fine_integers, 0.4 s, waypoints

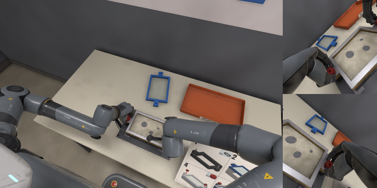R 441 -172 942, 0 0 -100, 100 -2 0, 21, tips 16 27 123, 25 65 124, 6 65 125, -14 43 56. L 446 61 942, 0 0 -100, -98 20 0, 21, tips 16 -27 123, 25 -63 125, 6 -64 124, -13 -42 57. Base. Camera 156 -164 1699, 50 24 -83, 39 -92 -3
44111,-17247,94155,22460,21917,-45,2091,1622,2738,12338,2516,6494,12415,560,6464,12464,-1356,4282,5623,44557,6136,94199,-19818,24365,38,2080,1598,-2651,12330,2498,-6324,12453,560,-6439,12427,-1346,-4185,5684,0,0,0

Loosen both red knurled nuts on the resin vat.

44266,-17226,94411,27243,15651,9,3261,1660,1954,12343,2573,7277,12436,560,7273,12496,-1346,4237,5873,44472,6200,94300,-13125,28522,36,3292,1613,-1876,12336,2559,-7234,12454,560,-7252,12430,-1348,-4109,5938,1,0,-7
